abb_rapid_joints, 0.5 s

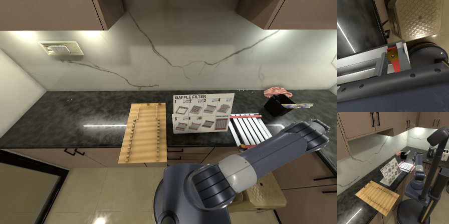R joints 67 81 27 0 72 20, 317 -615 55, 0 0 -100, -100 -5 0, 26. Torso joints 575. Base. Head 0 52. Camera 16 151 787, 62 0 -78, 0 -100 0
MoveAbsJ [67.4,80.9,26.9,0.1,72.3,19.9], vmax, fine, tool0;
g_MoveTo 25.5;
Set_torso [575.3];
Set_base [0.0,0.0,0.0];
Set_head [0.0,51.5];

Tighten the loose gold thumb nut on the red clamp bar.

MoveAbsJ [67.3,80.4,27.7,0.0,71.5,82.1], vmax, fine, tool0;
g_MoveTo 0.2;
Set_base [0.0,-0.1,0.0];
